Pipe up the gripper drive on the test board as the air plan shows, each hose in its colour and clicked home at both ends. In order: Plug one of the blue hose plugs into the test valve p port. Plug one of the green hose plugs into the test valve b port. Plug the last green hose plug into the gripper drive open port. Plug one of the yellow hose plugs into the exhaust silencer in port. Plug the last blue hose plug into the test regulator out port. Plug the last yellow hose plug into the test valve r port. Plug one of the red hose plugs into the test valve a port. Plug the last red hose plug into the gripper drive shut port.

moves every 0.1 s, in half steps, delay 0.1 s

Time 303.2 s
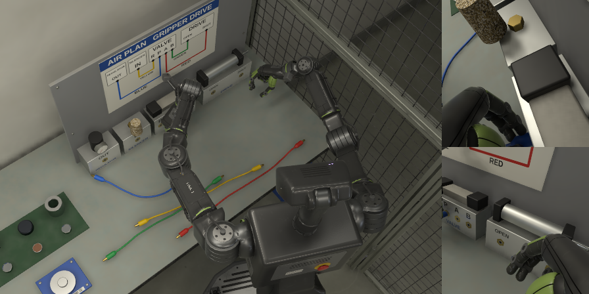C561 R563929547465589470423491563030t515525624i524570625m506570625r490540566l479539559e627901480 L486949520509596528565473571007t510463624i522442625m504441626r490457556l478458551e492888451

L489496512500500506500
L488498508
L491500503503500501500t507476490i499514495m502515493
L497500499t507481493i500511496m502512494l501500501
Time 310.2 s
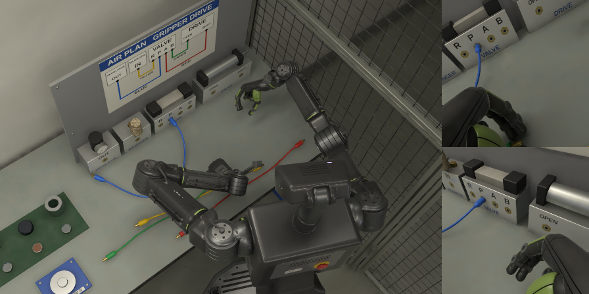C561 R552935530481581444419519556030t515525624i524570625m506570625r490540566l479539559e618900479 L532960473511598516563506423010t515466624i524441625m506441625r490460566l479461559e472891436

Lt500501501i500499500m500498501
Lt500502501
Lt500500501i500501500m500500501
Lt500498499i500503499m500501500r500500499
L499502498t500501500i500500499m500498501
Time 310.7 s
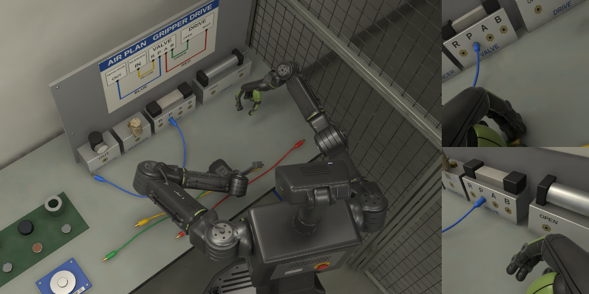C561 R552935530481581444419519556030t515525624i524570625m506570625r490540566l479539559e618900479 L532961473511598517563506423009t515465624i524440625m506441624r490460566l479461559e472891436

L499498498500498500500t500506500i500494500m500494500
Lt500510501i500490501m500491501
L501496496t500510501m500491501
L492498488t500509501
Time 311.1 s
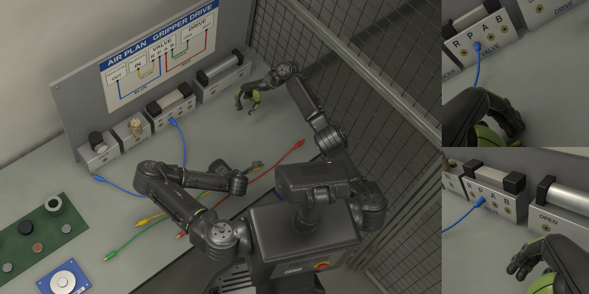C561 R552935530481581444419519556030t515525624i524570625m506570625r490540566l479539559e618900479 L532961474511598516564506423020t515469624i524434625m506435625r490460566l479461559e472891436

L481498483t499507500
L478500478t499505500
L478500478
L478500480e481492481
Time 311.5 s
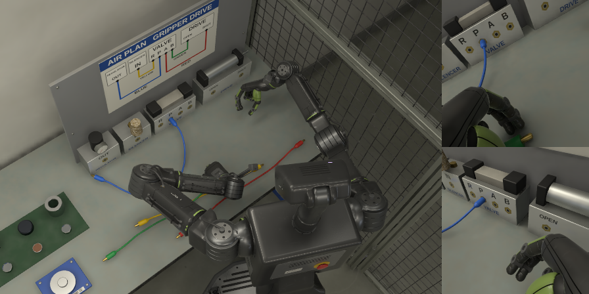C561 R552935530481581444419519556030t515525624i524570625m506570625r490540566l479539559e618900479 L528960470511598517564506423030t516477624i524432625m506431625r490460566l479461559e469891433

L479500482e481488483
L487500488t498500501
hold
Lt497499501
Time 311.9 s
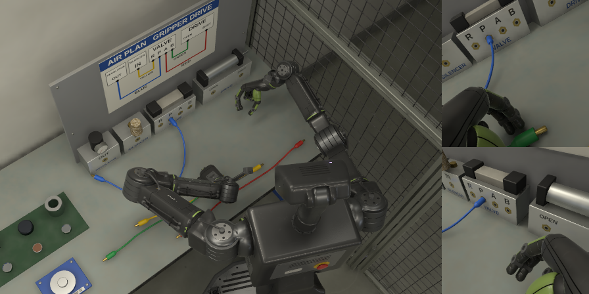C561 R552935530481581444419519556030t515525624i524570625m506570625r490540566l479539559e618900479 L525960467511598517564506423030t516477624i524432625m506431625r490460566l479461559e465889429

hold
Lt498493500i500506500m500506500
Lt499493499i500510500m500511500
L498502501t499492499i500505500m500507500
Lt500493499i500505500m500505500
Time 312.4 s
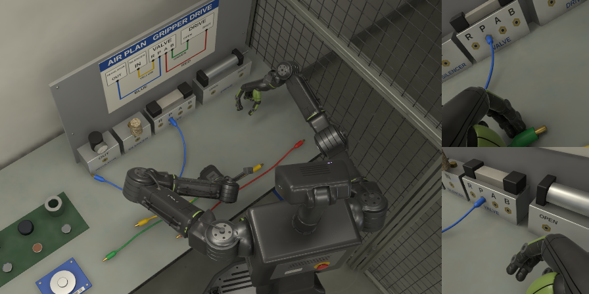C561 R552935530481581444419519556030t515525624i524570625m506570625r490540566l479539559e618900479 L525960467511598516564505423018t515472625i524439626m506439626r490460566l479461559e465889429

L500502500i500503500m500502500
Lt500496500
L499504498t500495499i499503499m500502499
Lt501489496i499505497m500505497r500500497l500500498
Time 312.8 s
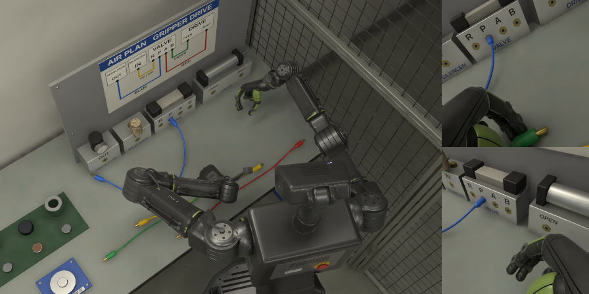C561 R552935530481581444419519556030t515525624i524570625m506570625r490540566l479539559e618900479 L525960467511598517564506423013t515469625i524440626m506441625r490460566l479461559e465889429

Lt501483494i498508497m500507496
Lr500500497l501500497
L500502500i499509498m499507498r500500497
L500500500i499509497l501499498
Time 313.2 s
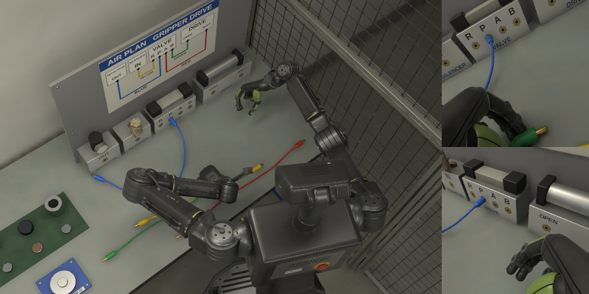C561 R552935530481581444419519556030t515525624i524570625m506570625r490540566l479539559e618900479 L525961467511598516564506423011t516467624i523441625m506442624r490460563l479461557e465889429

L500496500r500500497l500500498
L502488499r500500497l500500498
L500478500t501487496i499507498m500505498l500500498
L496464506t501489497i499506498r500499497l500499498
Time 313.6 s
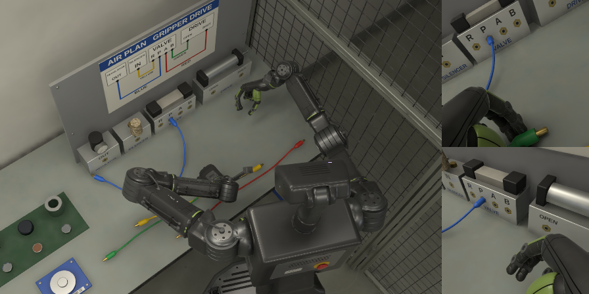C561 R552935530481581444419519556030t515525624i524570625m506570625r490540566l479539559e618900479 L524959468511598516564506423010t515467624i524441625m505442625r490460559l479460554e465889429

L490454514l500499498
L476442529e482454485
L463438545r499499499l500499499e480444479
L455446558
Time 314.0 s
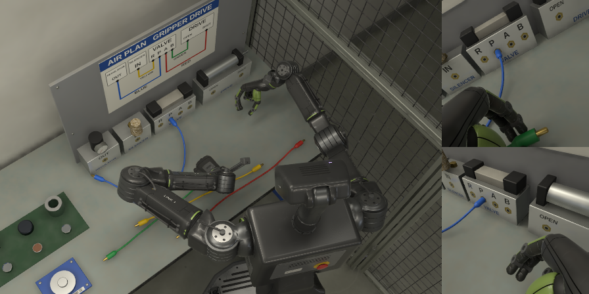C561 R552935530481581444419519556030t515525624i524570625m506570625r490540566l479539559e618900479 L520949473511598517564506423011t515467624i524441625m506442625r490459557l479459552e462882426

L450458564
L455470554r500498499
L467478539
L484488520
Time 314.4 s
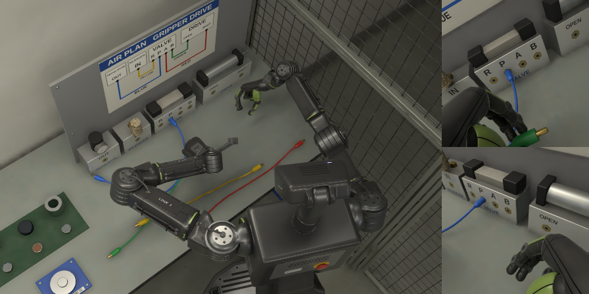C561 R552935530481581444419519556030t515525624i524570625m506570625r490540566l479539559e618900479 L510941485511598516564505423011t515467624i524441625m506442625r490458556l478458551e458874421

hold
hold
hold
hold
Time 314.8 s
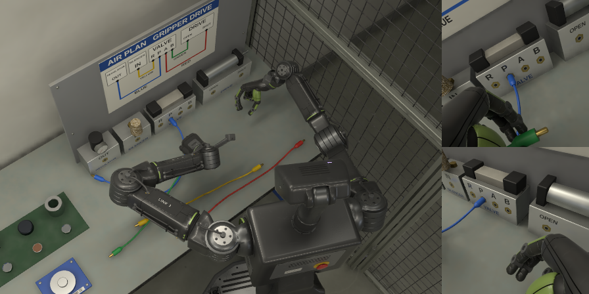C561 R552935530481581444419519556030t515525624i524570625m506570625r490540566l479539559e618900479 L509940487511598516564506423011t515467624i524441625m506442625r490457556l478458551e457874420

hold
hold
L504500499
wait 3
B503497500
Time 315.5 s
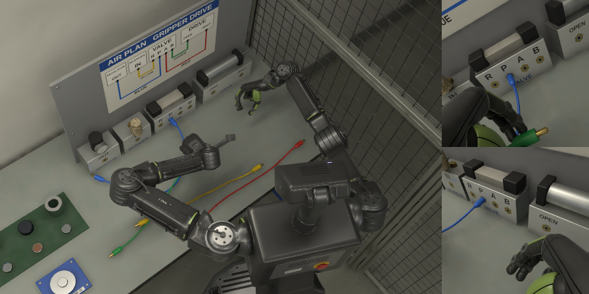C561 R552935530481581444419519556030t515525624i524570625m506570625r490540566l479539559e618900479 L509941487511598516564506423011t515467624i524441625m506442625r490457556l478458551e458874420

B512488500
L504498501 B522478499
B529472499
B528473498
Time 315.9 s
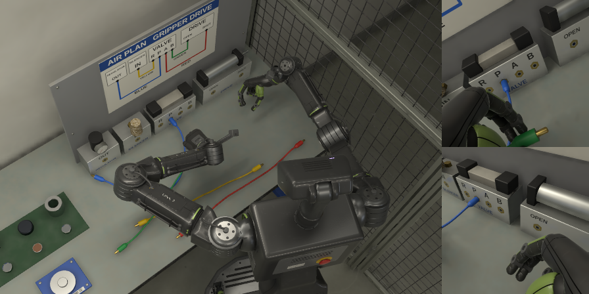C561 R556934536481581444419519556030t515525624i524570625m506570625r490540566l479539559e621900485 L513941494511598517564506423011t515467624i524441625m506442625r490457556l478458551e461874427

B520481499
B509492500
hold
hold
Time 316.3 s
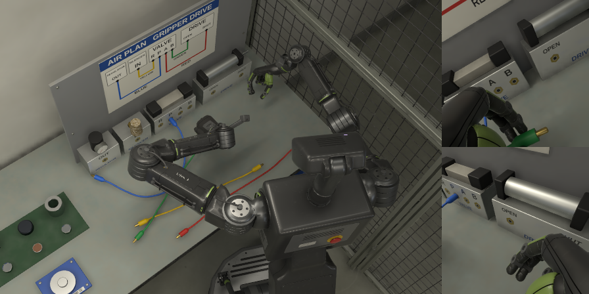C561 R563936548480580444419519556030t515525624i524570625m506570625r490540566l479539559e629901495 L520941505511598516563506423011t515467624i524441625m506442625r490457556l478458551e467874437

hold
hold
hold
hold
